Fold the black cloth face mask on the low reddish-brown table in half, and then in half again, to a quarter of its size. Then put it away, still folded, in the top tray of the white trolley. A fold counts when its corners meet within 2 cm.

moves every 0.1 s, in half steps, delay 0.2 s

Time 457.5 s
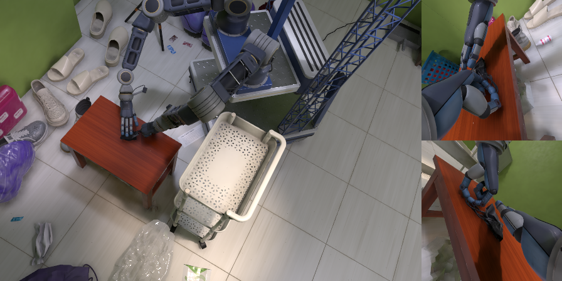C564 R463871434507595470504469405024t547587562i522620582m504627588r486621582e485793535 L485871423505600500600495506000t515467591i516455591m505462553r492463547e534750398

R504514501
R502514500500500500500
R502514500
R504514501
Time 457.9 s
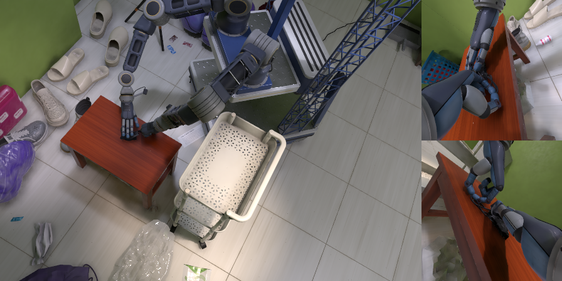C564 R463875434507595469504469405024t547587562i522620582m504627589r486621582e486796535 L485871423505600500600495506000t515467591i516455591m505462553r492463547e534750398

R504510501
R502508500
hold
hold
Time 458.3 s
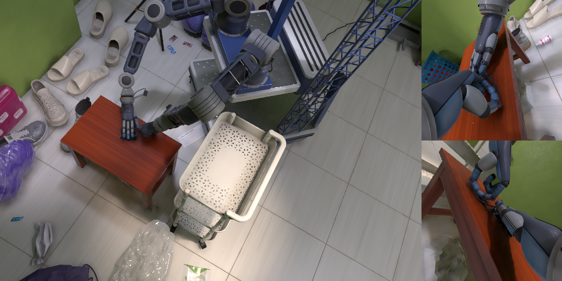C564 R464878434507595469504469405024t547587562i522620582m504627589r486621582e487798534 L485871423505600500600495506000t515467591i516455591m505462553r492463547e534750398

hold
R502496500
R502494500
R500490502
R500488502
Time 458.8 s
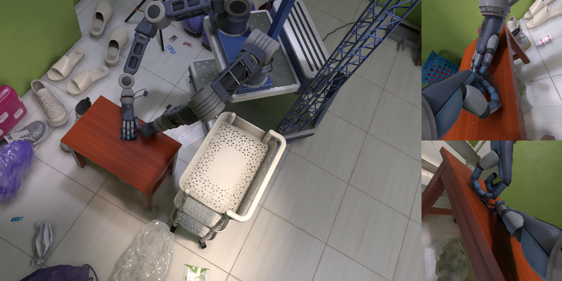C564 R464878434507595469504469405024t547587562i522620582m504627589r486621582e487798534 L485871423505600500600495506000t515467591i516455591m505462553r492463547e534750398

R500488502
R500488502
R497482503
R493476504
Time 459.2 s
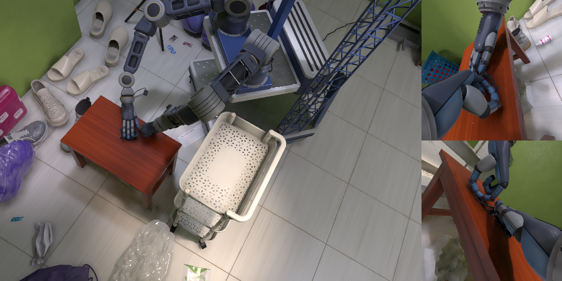C564 R464876434507595469504469405024t547587562i522620582m504627589r486621582e487796535 L485871423505600500600495506000t515467591i516456591m505462553r492463547e534750398

R488474505
R488476505
R493480504
R495484503
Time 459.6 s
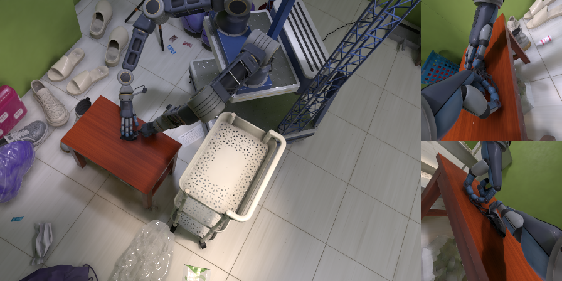C564 R462871435507595469504469405024t547587562i522620582m504627588r486621582e485792536 L485871423505600500600495506000t515467591i516455591m505462553r492463547e534750398

R497490503
hold
R500498500
hold
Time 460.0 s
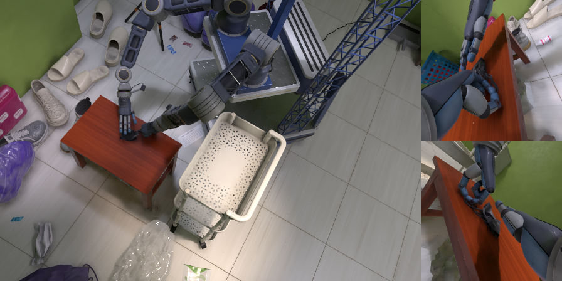C564 R461869436507595469504469405024t547587562i522620582m504627588r486621582e484791537 L485871423505600500600495506000t515467591i516455591m505462553r492463547e534750398

hold
L498498500
hold
L496500499
L494500499
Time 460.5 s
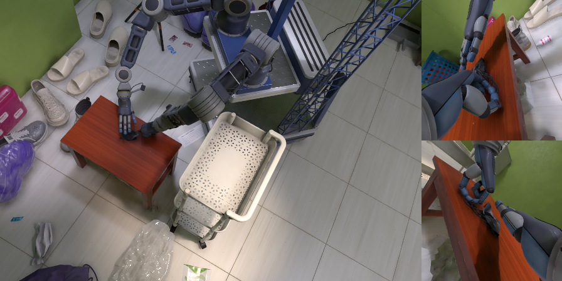C564 R461869436507595469504469405024t547587562i522620582m504627588r486621582e484791537 L485871423505600500600495506000t515467591i516456591m505462553r492463547e534750398

L494498501
L496498501
L496498499
hold
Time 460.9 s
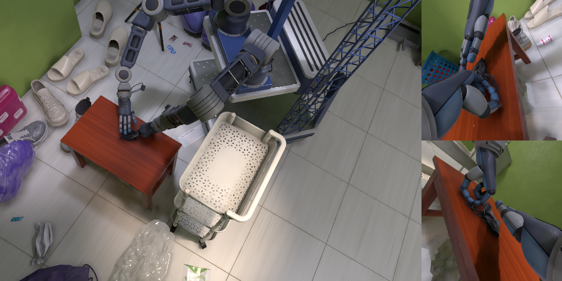C564 R461869436507595469504469405024t547587562i522620582m504627588r486621582e484791537 L483871423505600500600495506000t515467591i516456591m505462553r492463547e533750398

L498498501
hold
hold
hold
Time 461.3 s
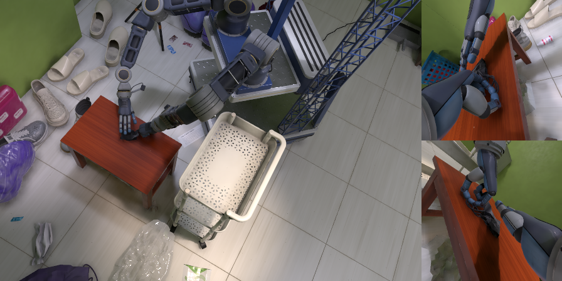C564 R461869436507595469504469405024t547587562i522620582m504627588r486621582e484791537 L483871423505600500600495506000t515467591i516456591m505462553r492463547e533750399

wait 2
Lt500496497i500503498r500501501
Lt500501499i500498500m500502503r500502504
Lt500506500i499493500m500502506r500502506
Lt500507500i499491500m500501508r500500506
Lt500506500r500500505
Rm500502497 Lm500499503r500501503
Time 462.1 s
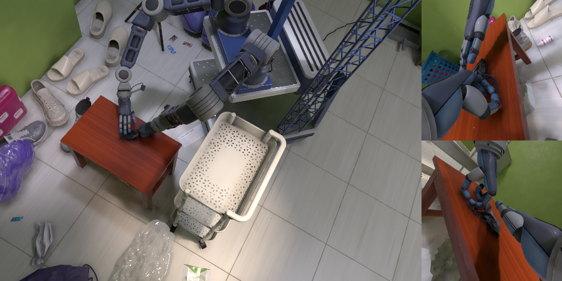C564 R461869436507595469504469405024t547587562i522620582m504627588r486621582e484791537 L483871423505600500600495506002t515472590i515450591m505464559r492465552e533750399

Lm500499502
hold
hold
Rm500502497
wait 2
L502496500
L502494499500500498500
L504490499
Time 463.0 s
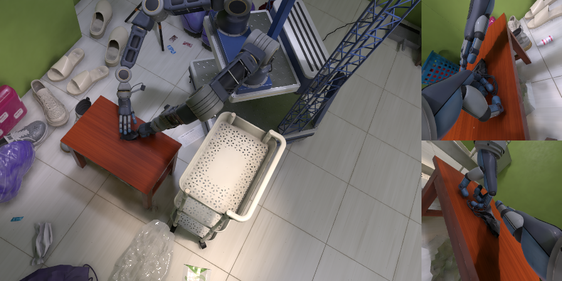C564 R461869436507595469504469405024t547587562i522620582m504627589r486621582e484791537 L483871423505600500600495506007t515475590i515446591m505463562r492466555e533750399

L504486501500500498500
L504484501
L504486501500500498500
L504486499
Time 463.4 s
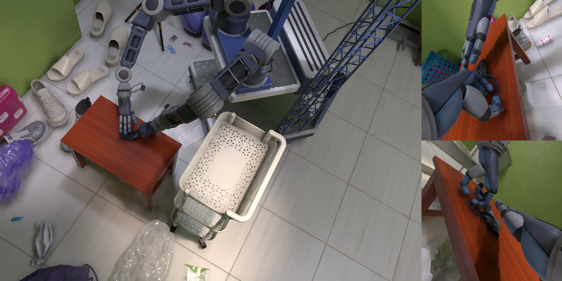C564 R461869436507595469504469405024t547587562i522620582m504627589r486621582e484791537 L483869423507600501600493506007t515475590i515446591m505463562r492466555e533747399

L504484499500500498500
L504478499501500496500
L502468499500500492500
L502458499500500492500
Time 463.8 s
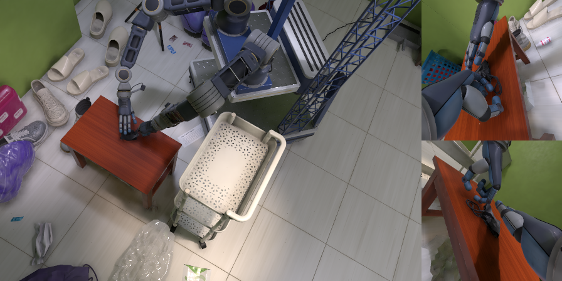C564 R461869436507595469504469405024t547587562i522620582m504627589r486621582e484791537 L484866422508600501599492506007t515475590i515446591m505463562r492466555e533743400

L500454498500500492500
L501458496500500492500
L501466496502500492500
L502478499
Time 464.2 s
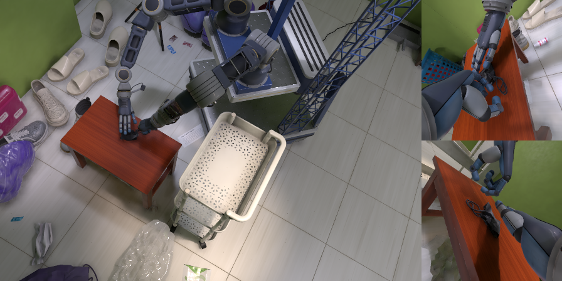C564 R461869436507595469504469405024t547587562i522620582m504627589r486621582e484791537 L485857422514599501599486506007t515475590i515446591m505463562r492466555e531731405

hold
hold
hold
hold
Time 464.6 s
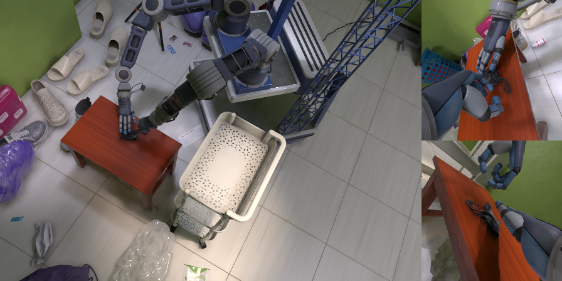C564 R461869436507595469504469405024t547587562i522620582m504627588r486621582e484791537 L485854422517599502598483506007t515475590i515446591m505463562r492466555e531728407

L509478490498492500500
R504498501 L519458480498482500500
R512496503502496500500 L522452477498480500500
R520494503504494501500 L519458480498482500500
R532494504504490501500 L511474488500488500500
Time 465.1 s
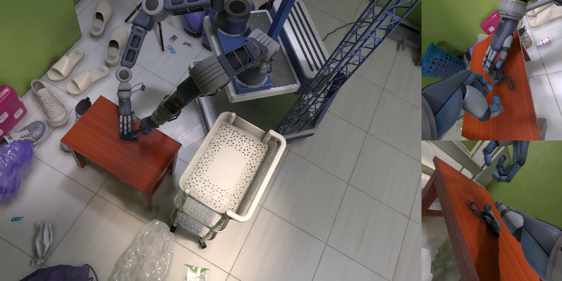C564 R462869436507595470505469405024t547587562i522620582m504627588r486621582e484790537 L488847418517598503597483517007t515475590i515446591m505463562r492466555e534721408

R537496507504488501500
R528502505504492501500 L502498500
R518510502502496500500
R510512502
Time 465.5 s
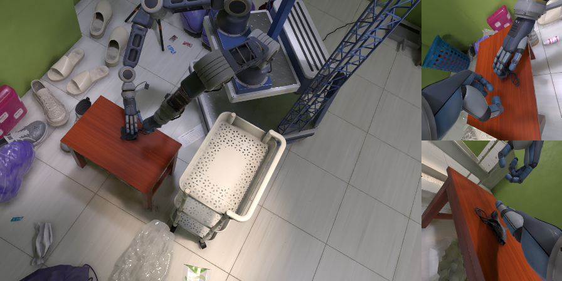C564 R468869437508596473512472405024t547587562i522620582m504627588r486621582e483787538 L490844417517598504596483522007t515475590i515446591m505463562r492466555e535718409

R504514501
R502514500
R502514500
R500514500
